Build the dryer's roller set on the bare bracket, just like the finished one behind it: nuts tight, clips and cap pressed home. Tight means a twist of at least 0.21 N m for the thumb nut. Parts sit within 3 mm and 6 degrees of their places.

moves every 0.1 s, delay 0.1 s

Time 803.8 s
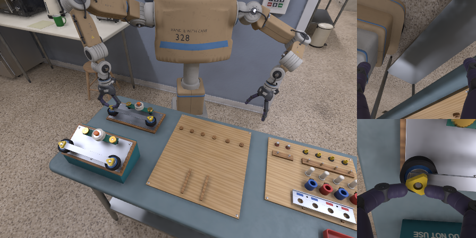C545 R412674442497600492595501468020t500481630i500517630e400553468 L611683447476597491537500407126t500575646i500426647e658607496

hold
R500500501
R500500501
R500501501
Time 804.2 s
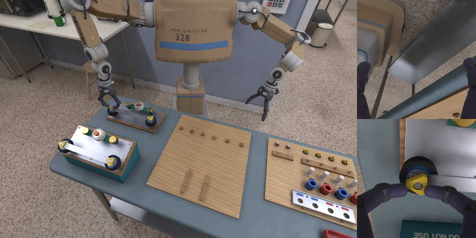C545 R412674442497600492595501468020t500481630i500517630e400553467 L611683447476597491537500407126t500575646i500426647e658607496

R500501501
hold
R500500501
hold
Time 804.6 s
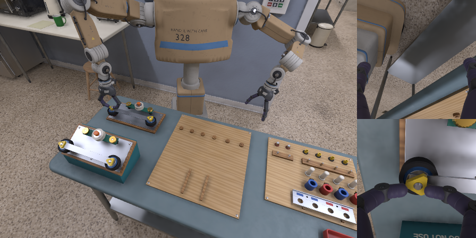C545 R412675442497600492595501468020t500480630i500517630e400554467 L611683447476597491537500407126t500575646i500426647e658607496

hold
R500499501
hold
hold
hold
R500499501
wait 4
Rt500501500i500498500
Rt500499500i500501500
Rt500497500i500503500
Rt500495500i500505500
Rt500495500i500507500
hold
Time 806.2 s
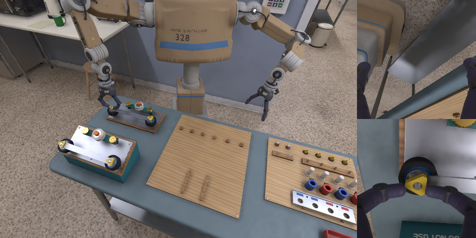C545 R412675442497600492595501468027t500477630i500520630e400554467 L611683447476597491537500407126t500575646i500426647e658607496

hold
hold
hold
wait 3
R500497501
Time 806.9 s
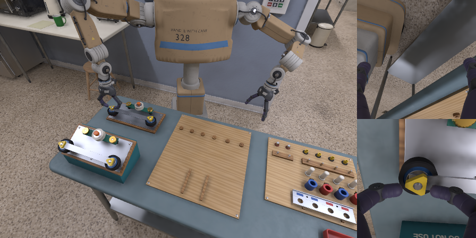C545 R412675442497600492595501468034t500474630i500525630e400554467 L611683447476597491537500407126t500575646i500426647e658607496

R499494502
R499491502
R500488501
R500484500
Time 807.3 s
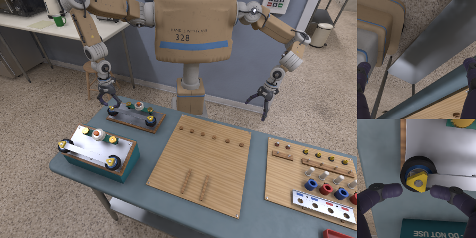C545 R412671442497600492595501468034t500474630i500525630e400551469 L611683447476597491537500407126t500575646i500426647e658607496

R499481501
R499484502
R500493501
hold
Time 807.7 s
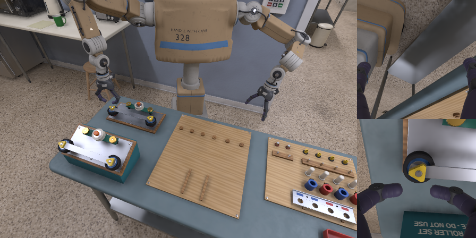C545 R412666442497600492595501468034t500474630i500525630e400547472 L611683448476597491537500407126t500575646i500426647e658607496

hold
R500498501i500501500e501502504 Le501505498
R500493501501500499500t500491503i500513508
R501486502502501499500t500486511i500522516
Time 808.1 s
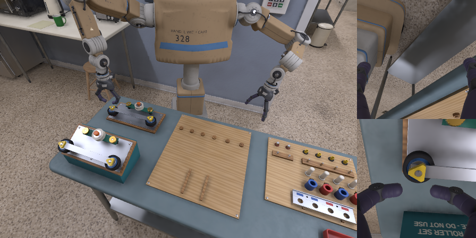C545 R412665442497600493595500468038t500473631i500527632e400547474 L610684448476597491537500407126t500575646i500426647e658609495

R504480502503502499500t500472515i500534515e503489505
R506477503505502499500t500466512i500537508e501491508
R508476505504502498500t500467505i500524502
R510476507503502498500t500480501i500515500e501490509
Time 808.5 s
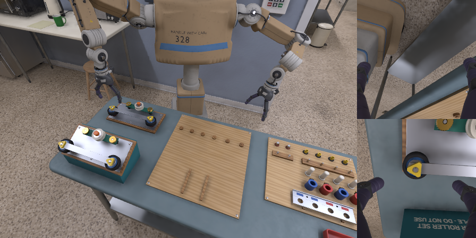C545 R415656444499600498594500465117t500435647i500569647e401542478 L611683447476597491537500407126t500575646i500426647e658609495

R514476509t500491499e500491509
R517478509501500500500i500502500
R521479510t500499500e505490505
R524481510e503494504
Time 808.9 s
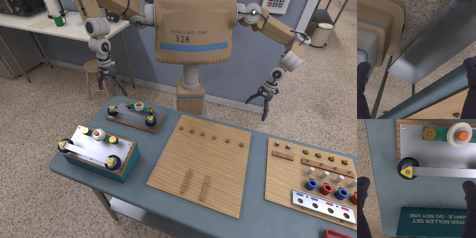C545 R424645448499600499594500465126t500425646i500574647e401538483 L611683447476597491537500407126t500575646i500426647e658608495

R525484510
R524487510e505496498
R520490508e501501496
R514494506
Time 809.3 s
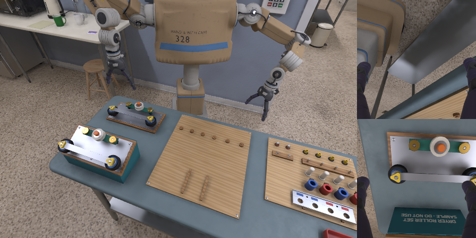C545 R432640451499600499594501465126t500425646i500574647e403536483 L611683447476597491537500407126t500575646i500426647e658608495

R507497504
R502499502
hold
hold
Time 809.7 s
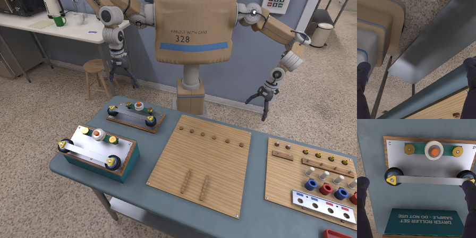C545 R434640451500600499594500465126t500425646i500574647e403536482 L611683447476597491537500407126t500575646i500426647e658608495

hold
hold
hold
hold
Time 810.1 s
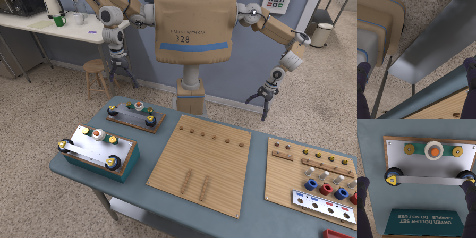C545 R434640451500600500594500465126t500425646i500574647e403536482 L611683447476597491537500407126t500575646i500426647e658608495

hold
hold
hold
hold
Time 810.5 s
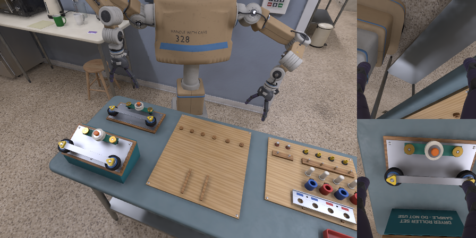C545 R434640451500600500594500465126t500425646i500574647e403536482 L611683447476597491537500407126t500575646i500426647e658608495

done
